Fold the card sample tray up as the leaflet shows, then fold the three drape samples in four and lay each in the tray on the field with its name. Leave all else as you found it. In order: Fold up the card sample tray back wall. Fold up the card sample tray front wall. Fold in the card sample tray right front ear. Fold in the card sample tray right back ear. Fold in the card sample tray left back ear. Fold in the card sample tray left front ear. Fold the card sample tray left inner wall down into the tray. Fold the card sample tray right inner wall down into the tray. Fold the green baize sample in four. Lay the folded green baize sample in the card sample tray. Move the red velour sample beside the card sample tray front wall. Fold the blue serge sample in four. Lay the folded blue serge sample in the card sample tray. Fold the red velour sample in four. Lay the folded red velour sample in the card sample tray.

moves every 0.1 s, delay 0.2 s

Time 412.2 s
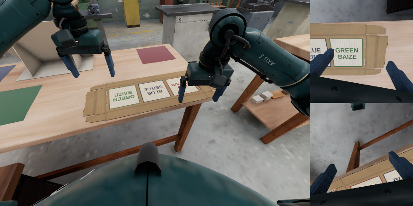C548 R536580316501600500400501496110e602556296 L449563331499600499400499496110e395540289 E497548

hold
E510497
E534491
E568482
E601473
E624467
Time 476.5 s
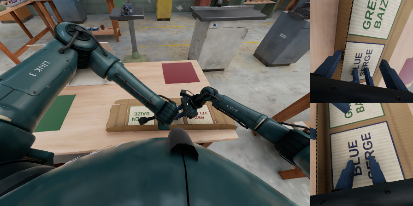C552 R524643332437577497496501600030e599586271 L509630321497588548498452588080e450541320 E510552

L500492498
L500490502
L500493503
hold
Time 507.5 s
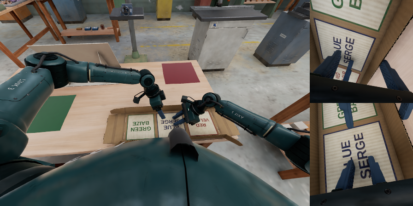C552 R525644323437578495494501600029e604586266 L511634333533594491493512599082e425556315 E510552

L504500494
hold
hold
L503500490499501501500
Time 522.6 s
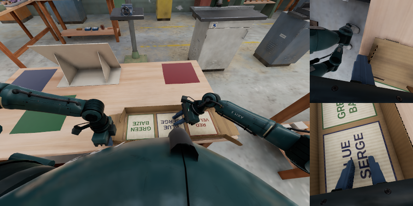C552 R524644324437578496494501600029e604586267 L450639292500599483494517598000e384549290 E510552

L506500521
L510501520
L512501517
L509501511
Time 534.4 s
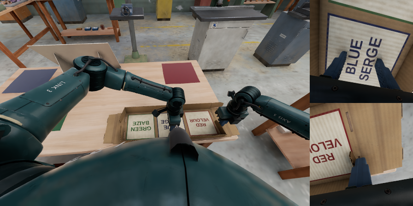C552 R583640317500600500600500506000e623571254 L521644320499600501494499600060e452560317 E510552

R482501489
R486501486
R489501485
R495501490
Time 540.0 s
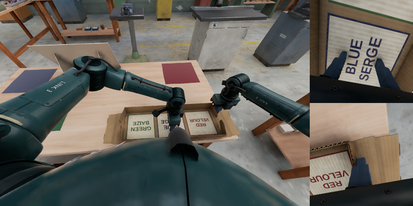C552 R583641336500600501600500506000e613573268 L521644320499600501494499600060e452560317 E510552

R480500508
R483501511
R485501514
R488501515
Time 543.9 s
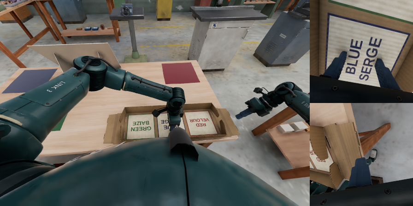C552 R609641327450587496586550506000e619572259 L521644320499600501494499600060e452560317 E510552

R500525501
R494521501
R492512500
R494505500
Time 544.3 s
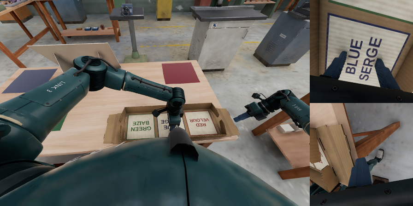C552 R610649328442581496581558506000e612576266 L521644320499600501494499600060e452560317 E510552

hold
hold
hold
R497501501
R493500500
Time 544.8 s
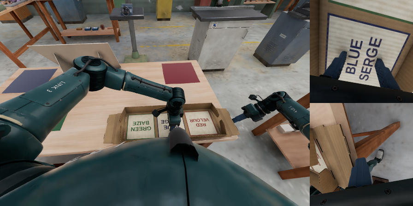C552 R608651327442582496581558506000e612577265 L521644320499600501494499600060e452560317 E510552

R494496501
R498492501
R499489502
R498488502
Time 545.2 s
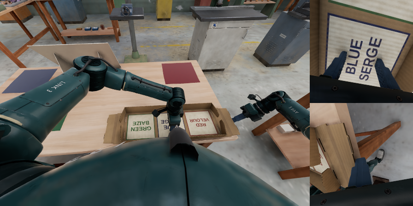C552 R606649327442582496581558506000e613578263 L521644320499600501494499600060e452560317 E510552

R496487501
R495487501
R494487500
R493486500
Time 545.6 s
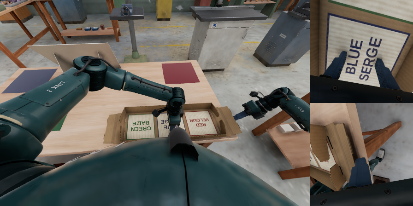C552 R605644327443582496582558506000e616576261 L521644320499600501494499600060e452560317 E510552

R491486500
R489486500
R487485500
R486486500
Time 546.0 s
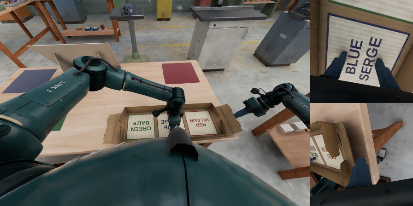C552 R602638327443582496582558506000e619574258 L521644320499600501494499600060e452560317 E510552

R486488500499500499500
R486490500500500496500
R486492500500500494500
R486493500500500492500
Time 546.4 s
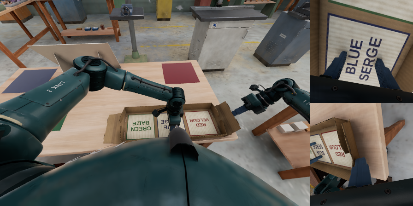C552 R596632326444583496582556505000e621572255 L521644320499600501494499600060e452560317 E510552

R486495500500500491500
R485496500501500491500
R485497500501500491500
R485498500500500491500
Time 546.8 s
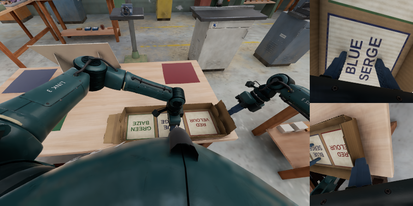C552 R590628326455589497589545506000e623570254 L521644320499600501494499600060e452560317 E510552

R484499500500500491500
R485500500500499492500
R491501500500499495500
hold
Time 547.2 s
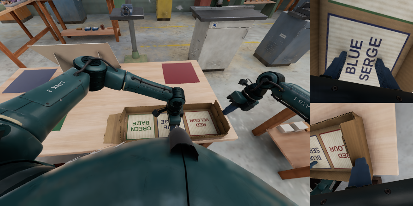C552 R584627325467594498594533506000e623569255 L521644320499600501494499600060e452560317 E510552

R499501501500500500500
hold
hold
hold
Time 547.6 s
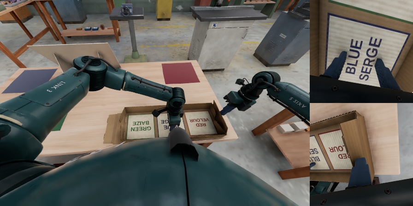C552 R582627325471596498595529507000e623569256 L521644320499600501494499600060e452560317 E510552

R497501501500500498500
R495502501500500496500
R492504501500500495500
R492506501500500495500
R492508501500499496500
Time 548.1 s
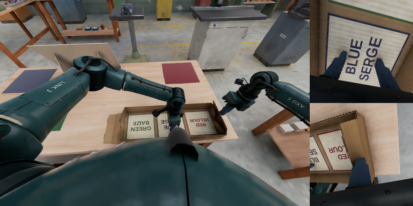C552 R581628325474597498596526506000e622569256 L521644320499600501494499600060e452560317 E510552

R494509501500499496500
R495510501500500496500
R497509501500500496500
R499508501
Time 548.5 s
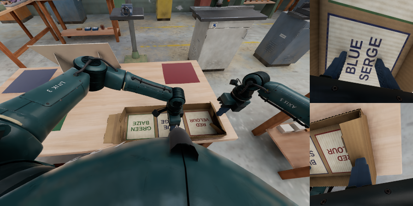C552 R579629325481598499598519507000e621570258 L521644320499600501494499600060e452560317 E510552

R501506501500500499500
hold
hold
hold
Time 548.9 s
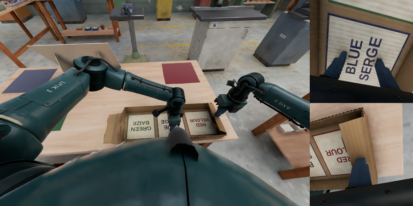C552 R578631325485599499599515507000e620570259 L521644320499600501494499600060e452560317 E510552

hold
hold
hold
hold
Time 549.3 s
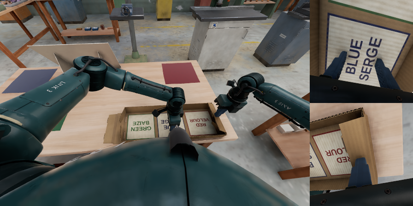C552 R578631325485599500599515507000e620570259 L521644320499600501494499600060e452560317 E510552

hold
hold
hold
hold
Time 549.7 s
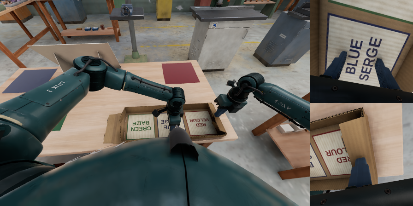C552 R578631325485599500599515507000e620570259 L521644320499600501494499600060e452560317 E510552

R504503501499500498535
R507503502500500496500
R507504502500500495500
R505504502500500495500
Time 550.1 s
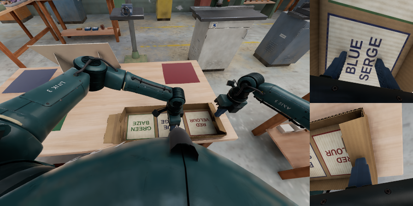C552 R578631325486599499599514507000e620570259 L521644320499600501494499600060e452560317 E510552

R502504501500500495500
R500504501500500496500
R499506501500500496500
R500508501500500496500
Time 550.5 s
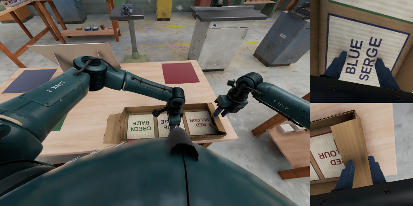C552 R580631325494600500600506507034e620570260 L521644320499600501494499600060e452560317 E510552

R500510501
R501511501
R501512501
R501512501
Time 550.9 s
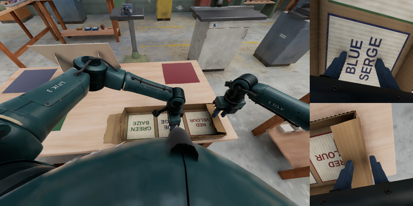C552 R580633325499600501600501507035e619570261 L521644320499600501494499600060e452560317 E510552

R501513501
R500514501
R500515501
R500517500
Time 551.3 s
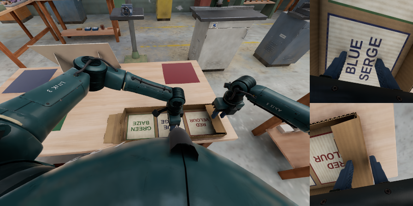C552 R580635326499600501600501507034e619571261 L521644320499600501494499600060e452560317 E510552

R500519500
R499517500
R499517500
hold
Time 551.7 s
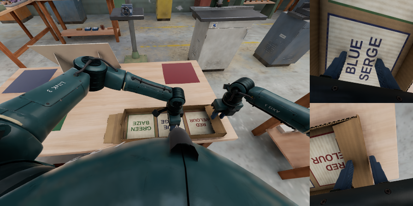C552 R580637326499600501600501507034e618572261 L521644320499600501494499600060e452561317 E510552

hold
R500512500499500499500
R501508500
R501503500
R502499501
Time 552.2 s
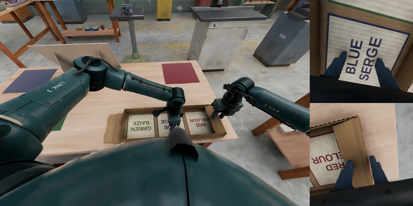C552 R580637326499600501600501507034e618572261 L521644320499600501494499600060e452560317 E510552

R503496501
R504495501
R504495501
R504496501
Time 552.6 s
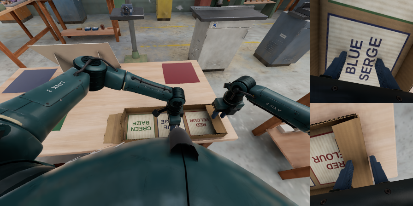C552 R580635325499600501600501507035e619571261 L521644320499600501494499600060e452560317 E510552

hold
hold
hold
R501503501
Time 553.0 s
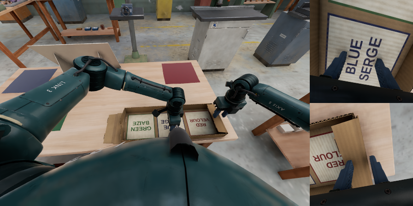C552 R581633325499600501600501507035e619570261 L521644320499600501494499600060e452560317 E510552

R501505501
R501507501
R501508501
R501508501
R501508502
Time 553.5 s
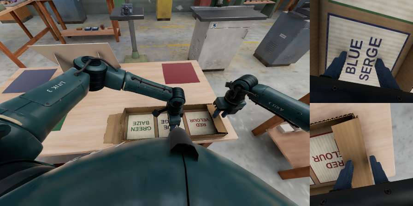C552 R581634325499600500600501507035e619571261 L521644320499600501494499600060e452560317 E510552

R501508501
R501508501
R502509501
R502509501
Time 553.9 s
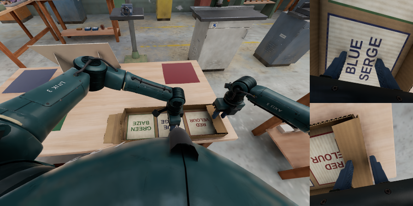C552 R581636325499600500600501507035e619571261 L521644320499600501494499600060e452560317 E510552

R502510501
R502511501
R502512501
R501513501
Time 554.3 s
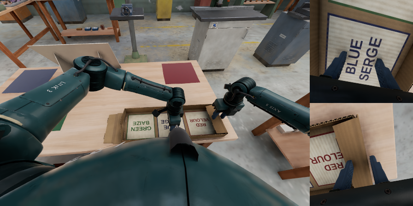C552 R581637326499600501600501507035e619572261 L522644320499600501494499600060e452560317 E510552

R501512501
R501510501
R501508501
hold
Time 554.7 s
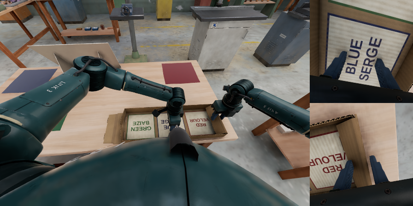C552 R581640325499600500600501507035e618573261 L521644320499600501494499600060e452560317 E510552

hold
hold
R502506501499500500486
R503507501
R503507501
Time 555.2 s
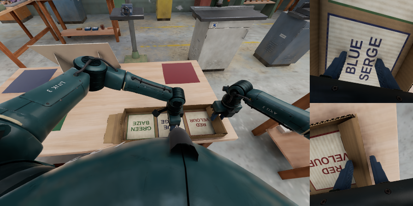C552 R581640325499600500600501507035e618573261 L521644320499600501494499600060e452560317 E510552

R504506501500500499500
R502506501
R502505501500500499497
hold
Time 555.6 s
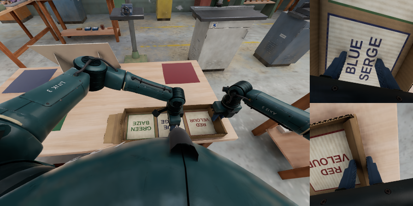C552 R581642326499600500600501507022e618573261 L521644320499600501494499600060e452560317 E510552

hold
R502505501500500500490
R503507501500500500490
R504507501500500499490
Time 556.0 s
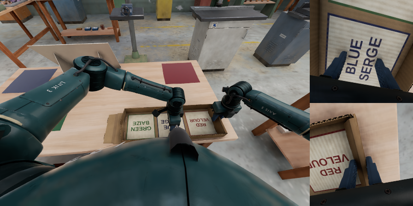C552 R582642326499600500600501507021e618574261 L521644320499600501494499600060e452560317 E510552

R504508501500500499491
R504508501500500498491
hold
hold
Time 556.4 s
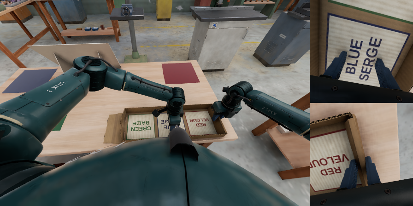C552 R582642326498600500600502507018e618574261 L522644320499600501494499600060e452560317 E510552

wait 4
R504506501
R504503501
R503501501
R503499501
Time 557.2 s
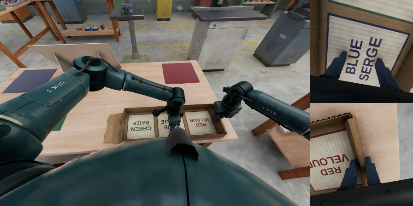C552 R582642326497600500600503507018e618574261 L522644320499600501494499600060e452560317 E510552

R503498501
R503497501
hold
hold
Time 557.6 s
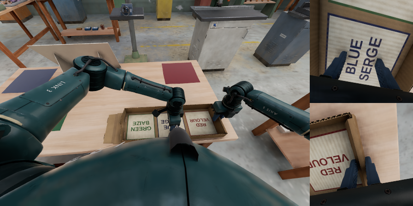C552 R582642325498600500600502507017e618573260 L521644320499600501494499600060e452560317 E510552

hold
hold
hold
R501498501500499499490
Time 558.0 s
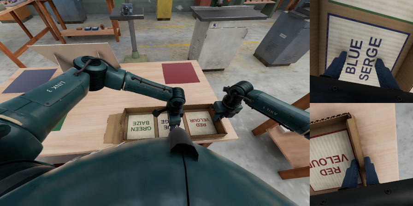C552 R582641325499600500600501507015e618573260 L521644320499600501494499600060e452560317 E510552

hold
R501499501
R500500500500500500495 L500511500
hold
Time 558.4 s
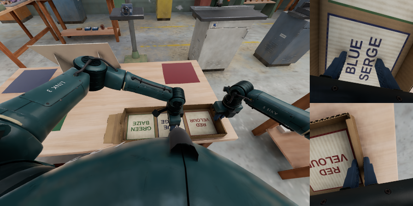C552 R583641325499600500600501507009e618573260 L521644320499600501494499600060e452560317 E510552

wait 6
R499501500
R499503500
R499505500
R499507500
R500509500
R500511500
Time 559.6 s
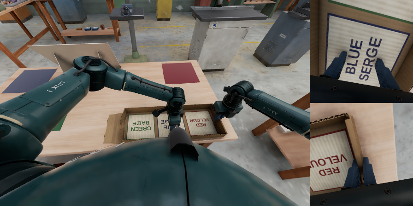C552 R583641326500600500600500506008e618573260 L521644320499600501494499600060e452560317 E510552

hold
R500511500
hold
hold
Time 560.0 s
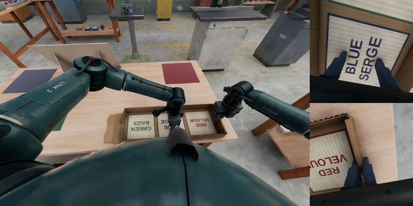C552 R583642326499600501600501506009e618573261 L522644320499600501494499600060e452561317 E510552

hold
R500507500499499500527
R500503500
R500502500
